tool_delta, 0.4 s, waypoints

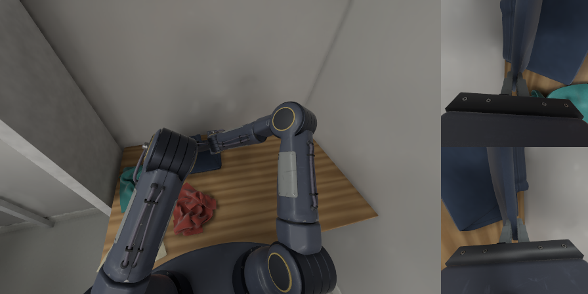R -47 645 613, -15 71 69, -15 -71 69, 10. L -258 645 566, -15 71 69, 15 70 -69, 8. Base. Head -12 48. Camera 1603, 0 74 67, 100 0 0

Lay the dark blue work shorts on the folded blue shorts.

R500445509500500500496 L499554509500500500497 B500500500 E500501
